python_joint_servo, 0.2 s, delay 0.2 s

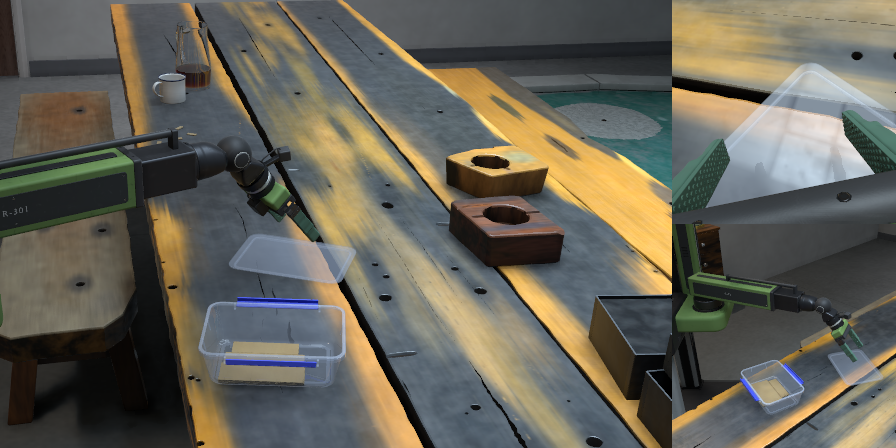R joints 24 96 3 -51 -5, 765 -303 84, 59 -21 -78, -34 -94 0, 110. Torso joints 534. Camera -810 -1292 969, 79 44 -43, 51 -86 4
arm.servo_j([0.414, 0.096, 0.054, -0.895, -0.085])
arm.gripper.move(0.110)
torso.move(0.534)

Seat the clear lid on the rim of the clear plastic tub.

arm.servo_j([0.415, 0.094, 0.056, -0.885, -0.086])
torso.move(0.486)
